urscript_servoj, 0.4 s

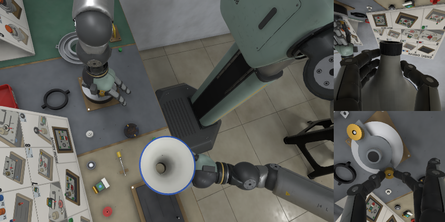R joints 97 10 -113 90 -68 7 19, 520 -21 87, -1 0 -100, -87 50 0, 14, tips 0 -17 145, 23 84 143, 0 15 146, -23 80 144. L joints 23 89 -96 132 55 4 -44, 427 281 174, 89 -44 -12, 45 89 3, 37, tips 0 29 145, 23 -24 146, 0 -26 146, -23 -32 146. Torso joints 753. Base. Camera 550 296 766, -30 -26 -92, -92 35 20
servoj([1.6993, 0.1752, -1.9749, 1.5630, -1.1932, 0.1305, 0.3402]) # right
rq_move(226) # right
set_thumb([0.000, -0.017, 0.145]) # right
set_index([0.023, 0.084, 0.143]) # right
set_middle([0.000, 0.015, 0.146]) # right
set_ring([-0.023, 0.080, 0.144]) # right
servoj([0.4031, 1.5567, -1.6822, 2.3086, 0.9637, 0.0735, -0.7701]) # left
rq_move(179) # left
set_thumb([0.000, 0.029, 0.145]) # left
set_index([0.023, -0.024, 0.146]) # left
set_middle([0.000, -0.026, 0.146]) # left
set_ring([-0.023, -0.032, 0.146]) # left
set_torso([0.753])
set_base([0.000, 0.000, 0.0000])

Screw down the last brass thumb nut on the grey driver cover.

servoj([1.6810, 0.1849, -1.9446, 1.5652, -1.2189, 0.1076, 0.9009]) # right
rq_move(255) # right
set_thumb([0.000, -0.002, 0.138]) # right
set_index([0.023, 0.089, 0.140]) # right
set_middle([0.000, -0.007, 0.136]) # right
set_ring([-0.023, 0.077, 0.145]) # right
servoj([0.4029, 1.5590, -1.6825, 2.3105, 0.9643, 0.0745, -0.7698]) # left
rq_move(209) # left
set_thumb([0.000, 0.020, 0.142]) # left
set_index([0.023, -0.021, 0.145]) # left
set_middle([0.000, -0.019, 0.144]) # left
set_ring([-0.023, -0.027, 0.145]) # left
set_base([0.000, 0.000, 0.0002])
